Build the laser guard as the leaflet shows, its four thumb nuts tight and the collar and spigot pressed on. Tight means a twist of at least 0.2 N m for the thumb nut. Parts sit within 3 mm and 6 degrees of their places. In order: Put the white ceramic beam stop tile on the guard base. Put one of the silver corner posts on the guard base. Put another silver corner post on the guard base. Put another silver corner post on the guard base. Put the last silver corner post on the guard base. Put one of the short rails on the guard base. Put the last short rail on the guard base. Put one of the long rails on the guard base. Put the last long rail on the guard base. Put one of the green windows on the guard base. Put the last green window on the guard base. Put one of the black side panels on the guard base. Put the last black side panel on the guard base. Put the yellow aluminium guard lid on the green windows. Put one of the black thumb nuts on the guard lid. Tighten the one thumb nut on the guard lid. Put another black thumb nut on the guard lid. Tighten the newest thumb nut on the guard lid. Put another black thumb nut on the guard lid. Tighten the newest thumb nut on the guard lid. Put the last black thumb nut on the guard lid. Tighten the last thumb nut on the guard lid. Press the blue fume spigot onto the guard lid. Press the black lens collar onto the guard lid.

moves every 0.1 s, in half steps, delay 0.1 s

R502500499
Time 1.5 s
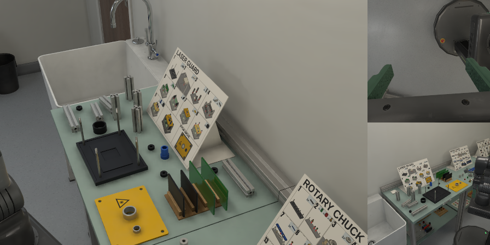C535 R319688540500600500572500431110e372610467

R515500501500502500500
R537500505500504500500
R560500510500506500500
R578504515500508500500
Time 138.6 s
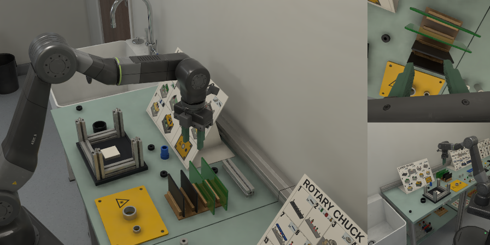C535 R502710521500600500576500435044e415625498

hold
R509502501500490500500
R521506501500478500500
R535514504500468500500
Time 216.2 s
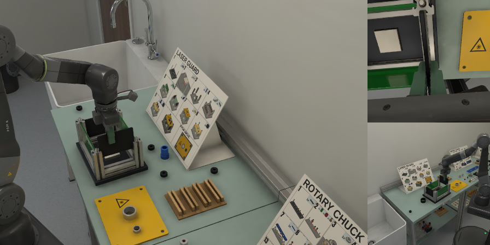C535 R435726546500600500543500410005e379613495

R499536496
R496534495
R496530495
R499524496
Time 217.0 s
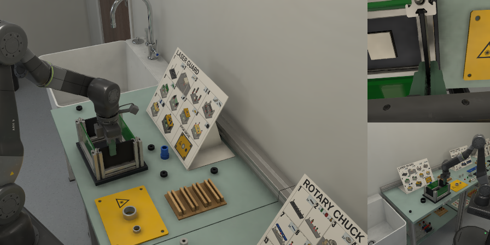C535 R435738546499600500543500410005e384615502

R497508499
R499508498
R500508500
hold
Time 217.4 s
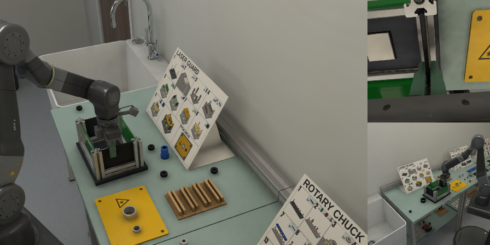C535 R435739546500600500543500410005e385615503

R499500498
hold
hold
R499500498500500500518
hold
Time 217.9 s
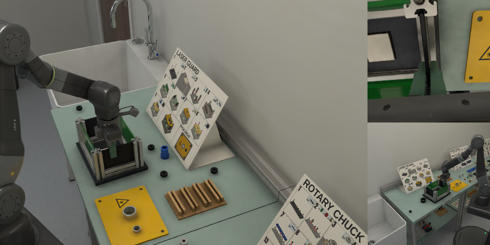C535 R435740546500600500543500410005e385616503

hold
hold
hold
hold
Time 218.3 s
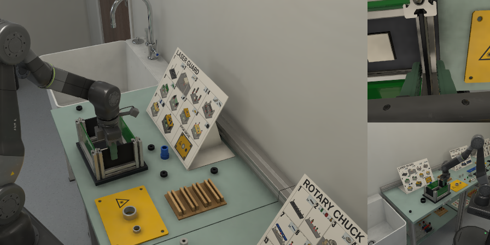C535 R435740546500600500543500410023e385616503

hold
R499478498
R499452496
R499430490
R502424480500500500511
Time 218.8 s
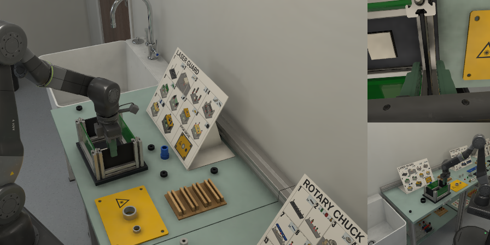C535 R435735546500600500543500410023e383614500

R511446455500502500500
R522474430500504500521
R525492414500506500500
R526498412500506500521
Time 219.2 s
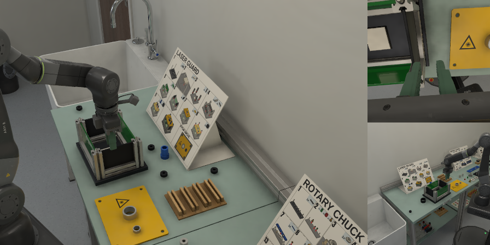C535 R436724539500600500542500409023e378612490

R528506411
R532516410497504499508
R533528414
R533538418
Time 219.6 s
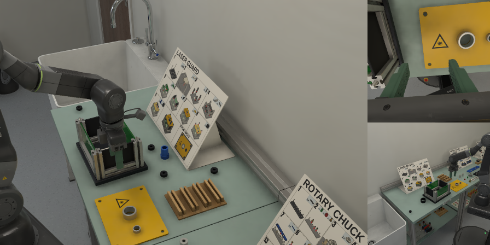C535 R444725517500600501539501408060e377611484

R528538430
R523534442
R517526455
R512516467
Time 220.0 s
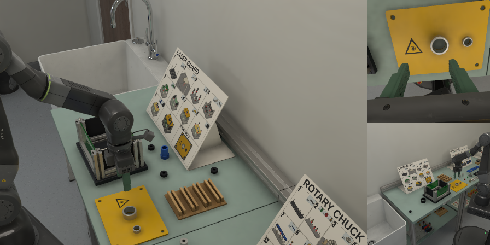C535 R450733502500600500538500408060e384612485

R507508483
hold
R498500501
hold
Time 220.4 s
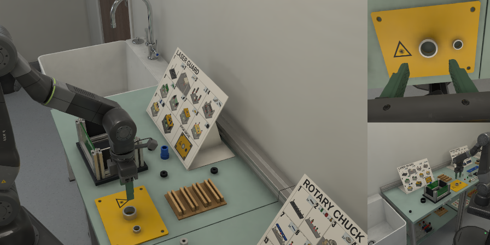C535 R452735497500600500538500408060e386612485

hold
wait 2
R499500503
hold
hold
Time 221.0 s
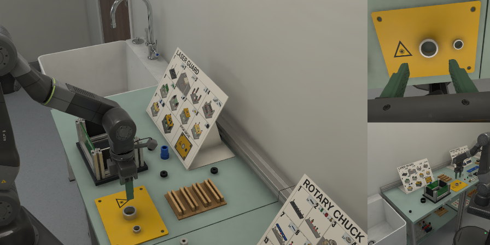C535 R452735498500600500538500408060e386612485

hold
R497512499
R497528499
R501546496
R503556495
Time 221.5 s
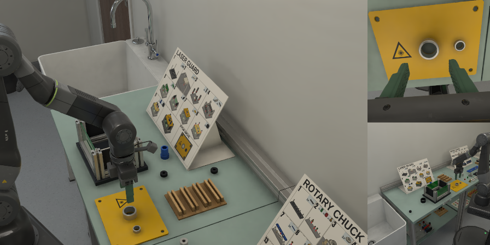C535 R452739498500600500538500408060e388613486

R502562499
R499562503
R499558503
R498550501
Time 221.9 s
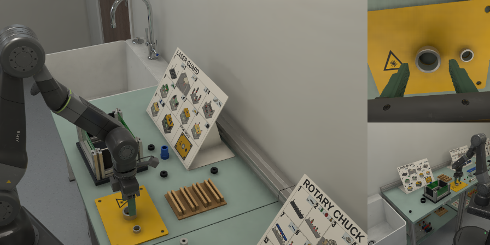C535 R452753497500600500538500408060e400617491

R498536501
R500524500
hold
hold
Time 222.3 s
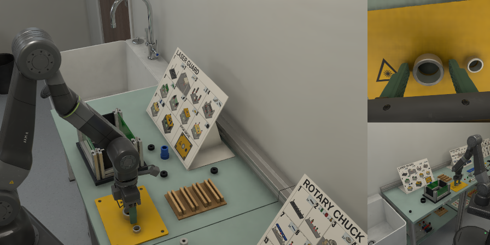C535 R452760498500600500538500408060e407620495

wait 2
R498500501500500500460
R498500501500500500460
R500500500500500500460
hold
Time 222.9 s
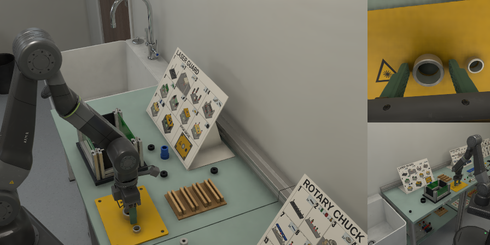C535 R452760498500600500538500408060e408621495

R497498499
R497498499500500500460
R497498499500500500490
R498498501500500500490
R498498501500500500490
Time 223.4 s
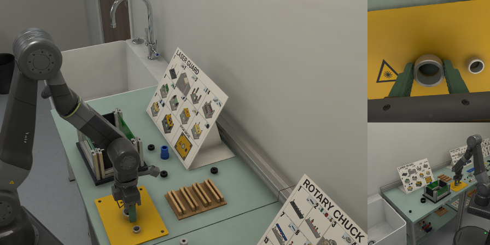C535 R452760498500600500538500408044e408621495

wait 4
R497480499
R495458497
R494434496
R496416493
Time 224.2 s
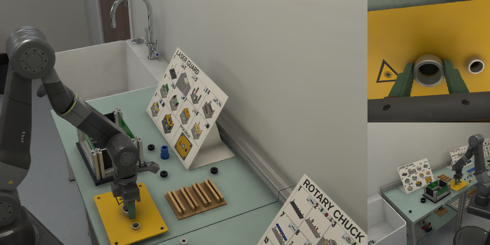C535 R452755497499600500538500408044e404619493

R499410496
R499412503
R499416504
R501416504
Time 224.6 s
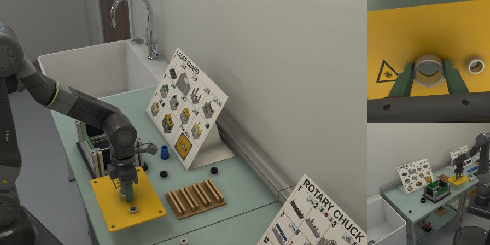C535 R452737497499600500538500408044e389613486

R499416504
R494420513
R485442538
R478468562500498500500
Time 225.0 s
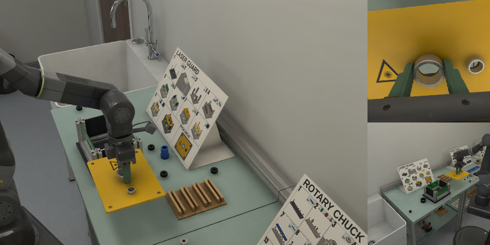C535 R451720499500600500538500408044e377611481

R476488575
R476496577
R475498578502498499500
R472494576
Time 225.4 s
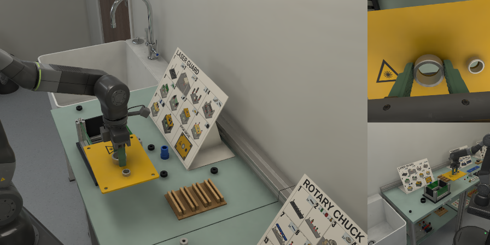C535 R447718513499600499539499408044e375610482

R474492576500498500500
R478494576
R477496579
R475498579502498499500
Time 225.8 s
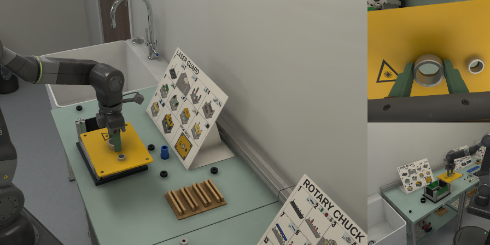C535 R441717532500600499540499408044e376611486

R475498579
R475496579501498502500
R477496579501498502500
R478498581
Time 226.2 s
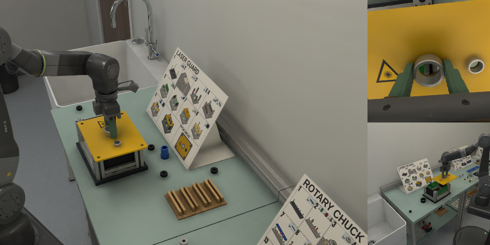C535 R435717549499600499541499409044e378612493

R475500578502498499500
R473502572
R476508562500498500500
R482516550
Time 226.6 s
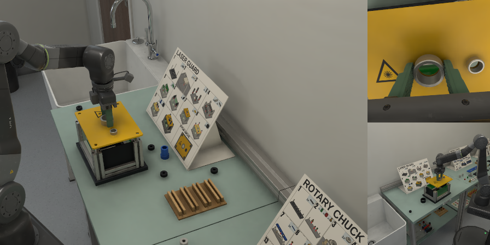C535 R430718565500600499542499409044e379614501

R490522526
R494520506
R497510497
R499500496
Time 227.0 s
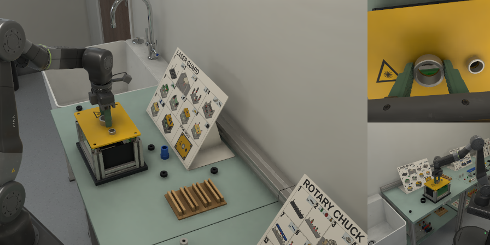C535 R428724571500600499542499409044e381616508

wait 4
R499494496
hold
R501494496
hold
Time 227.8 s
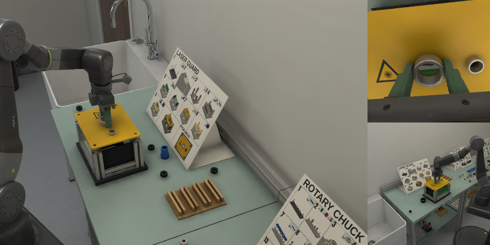C535 R428724570500600499542499409044e381616508

hold
hold
R497498499
R498502501
R500502500
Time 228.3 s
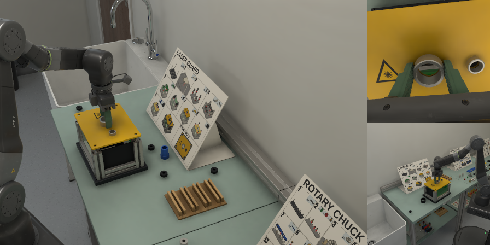C535 R428724570500600499542499409044e381616508

R499500498503498501500
hold
R499496498500500500500
hold
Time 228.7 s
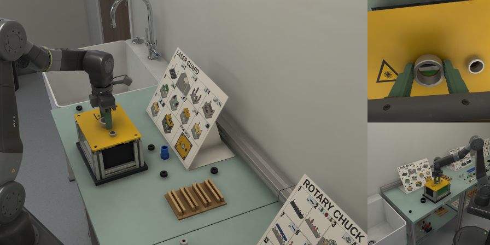C535 R428725571499600500543501410044e381617509

hold
R499496496
R499500496
R499502496
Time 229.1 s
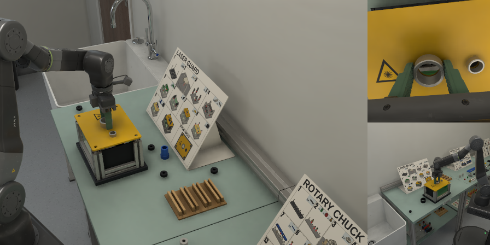C535 R428726571499600500543500410044e381617509

R499502498
R499502498
R499502498
hold
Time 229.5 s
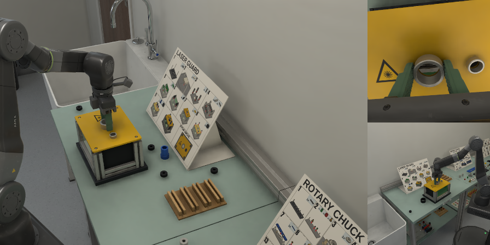C535 R428727571499600499543500410044e382617510

hold
hold
R499498498
R499500498
R499502498
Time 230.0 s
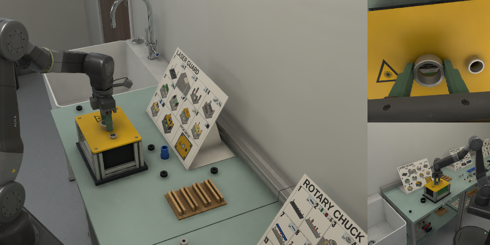C535 R428728571499600499543500410044e382617510

R499500498
R499500498
R499498496
hold
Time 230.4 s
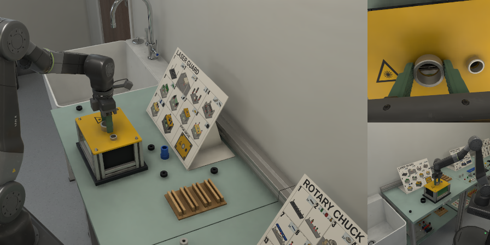C535 R428729571499600500543500410044e382617511

hold
R499500496500500500516
hold
hold
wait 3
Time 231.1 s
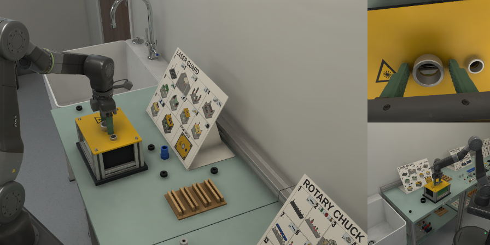C535 R428729570499600499543500410060e382617511

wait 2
R499478498
R501458496500496500500
R508448491502482499500
R518452486500464500500
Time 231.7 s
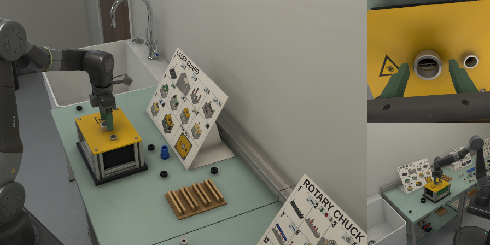C535 R429724570499600500546500411060e381617509

R532466481500442500500
R541484476500426500495
R544494473500422500500
R545498475500420500500
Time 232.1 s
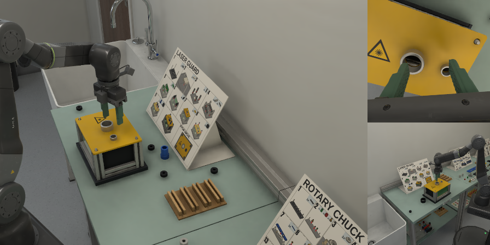C535 R436718566499600500580500440060e382615505

R545500475500420500505
R544500473500420500500
R544498473499420498500
R542496474501420497494
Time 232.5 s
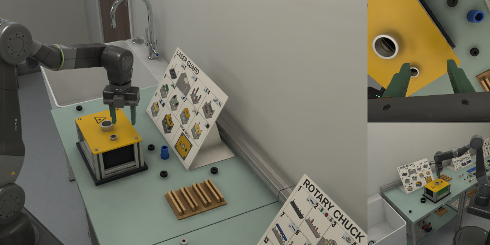C535 R446718561499600499600501496055e386616505

R539500477502420499500
R539506479500420500500
R542510480499420498500
R543510478499420498493
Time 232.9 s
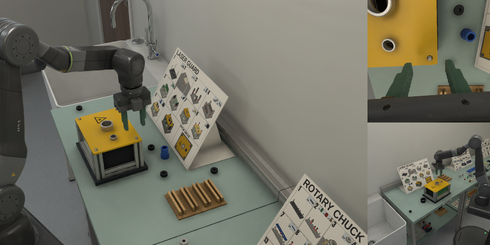C535 R455719556500600500585501553049e390617505

R542510474500420500500
R542512474500420500500
R542512474500420500500
R540512474500418500500
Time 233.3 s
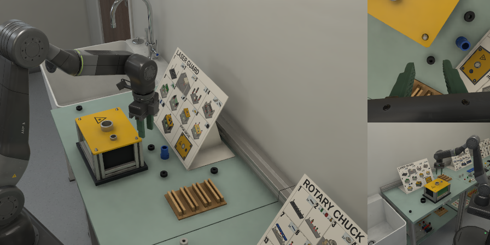C535 R465721552500600500539501592042e396619506

R539516477500418500500
R539524479500424500500
R534544481501442497500
R526564483501460497500
